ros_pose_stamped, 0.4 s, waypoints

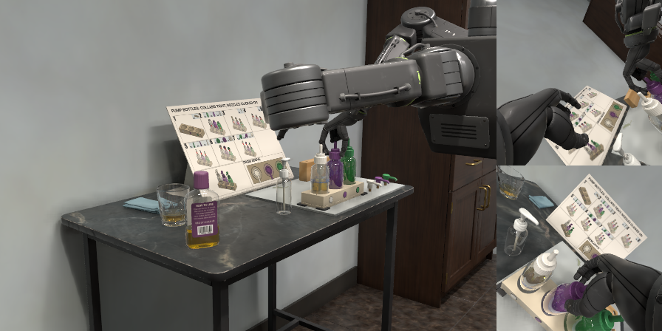R 441 -55 144, 0 0 -100, 100 8 0, 34, tips 13 16 105, 20 63 105, 5 61 106, -8 36 48, -18 35 43. L 474 141 222, 48 -43 -77, -57 52 -64, 25, tips 6 -21 104, 17 -79 105, 5 -37 53, -9 -36 47, -18 -35 42. Base. Camera -310 1153 397, 65 -73 -20, -75 -66 -1
right_pose: {position: {x: 0.4414, y: -0.0551, z: 0.1439}, orientation: {x: 0.680, y: 0.734, z: -0.002, w: 0.001}}
right_gripper: {position: 0.0340}
right_thumb: {thumb_x: 0.0129, thumb_y: 0.0156, thumb_z: 0.1045}
right_index: {index_x: 0.0200, index_y: 0.0629, index_z: 0.1054}
right_middle: {middle_x: 0.0047, middle_y: 0.0615, middle_z: 0.1055}
right_ring: {ring_x: -0.0084, ring_y: 0.0361, ring_z: 0.0483}
right_little: {little_x: -0.0185, little_y: 0.0345, little_z: 0.0434}
left_pose: {position: {x: 0.4743, y: 0.1414, z: 0.2221}, orientation: {x: -0.380, y: 0.859, z: -0.312, w: 0.140}}
left_gripper: {position: 0.0245}
left_thumb: {thumb_x: 0.0059, thumb_y: -0.0208, thumb_z: 0.1041}
left_index: {index_x: 0.0174, index_y: -0.0785, index_z: 0.1048}
left_middle: {middle_x: 0.0050, middle_y: -0.0374, middle_z: 0.0526}
left_ring: {ring_x: -0.0087, ring_y: -0.0360, ring_z: 0.0471}
left_little: {little_x: -0.0175, little_y: -0.0350, little_z: 0.0424}
base: {forward: 0.0000, left: 0.0000, turn_left: 0.000}

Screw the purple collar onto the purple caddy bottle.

right_pose: {position: {x: 0.4399, y: -0.0577, z: 0.1434}, orientation: {x: 0.288, y: 0.957, z: -0.005, w: -0.003}}
right_gripper: {position: 0.0426}
right_thumb: {thumb_x: 0.0129, thumb_y: 0.0108, thumb_z: 0.1045}
right_index: {index_x: 0.0200, index_y: 0.0677, index_z: 0.1054}
right_middle: {middle_x: 0.0047, middle_y: 0.0662, middle_z: 0.1055}
right_ring: {ring_x: -0.0083, ring_y: 0.0351, ring_z: 0.0518}
right_little: {little_x: -0.0176, little_y: 0.0333, little_z: 0.0483}
left_pose: {position: {x: 0.4745, y: 0.1402, z: 0.2220}, orientation: {x: -0.381, y: 0.859, z: -0.312, w: 0.140}}
left_gripper: {position: 0.0246}
left_thumb: {thumb_x: 0.0060, thumb_y: -0.0209, thumb_z: 0.1041}
left_index: {index_x: 0.0174, index_y: -0.0784, index_z: 0.1048}
left_middle: {middle_x: 0.0050, middle_y: -0.0374, middle_z: 0.0525}
left_ring: {ring_x: -0.0090, ring_y: -0.0352, ring_z: 0.0468}
left_little: {little_x: -0.0179, little_y: -0.0350, little_z: 0.0424}
base: {forward: 0.0000, left: 0.0001, turn_left: 0.000}
